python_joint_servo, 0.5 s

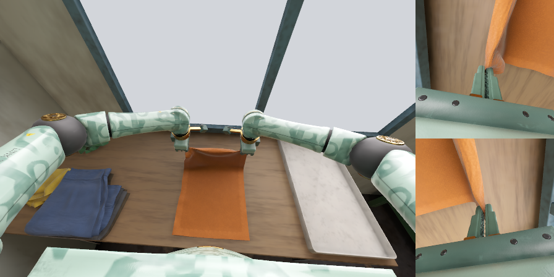R joints 68 25 -89 80 85 -84 -6, 517 -130 922, 18 0 -98, 98 -1 18, 5. L joints 73 24 -97 79 88 -80 -6, 520 123 925, 18 0 -98, -98 1 -18, 3. Torso joints 448. Base. Head 3 50. Camera 111 4 1481, 64 3 -77, 5 -100 0
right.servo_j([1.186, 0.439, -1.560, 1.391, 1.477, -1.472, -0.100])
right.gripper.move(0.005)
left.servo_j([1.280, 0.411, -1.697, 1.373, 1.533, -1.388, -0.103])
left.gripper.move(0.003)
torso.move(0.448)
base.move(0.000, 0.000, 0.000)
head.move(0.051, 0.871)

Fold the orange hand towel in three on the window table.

right.servo_j([1.143, 0.551, -1.637, 1.696, 1.348, -1.490, 0.143])
right.gripper.move(0.000)
left.servo_j([1.268, 0.523, -1.788, 1.700, 1.385, -1.404, 0.170])
left.gripper.move(0.000)
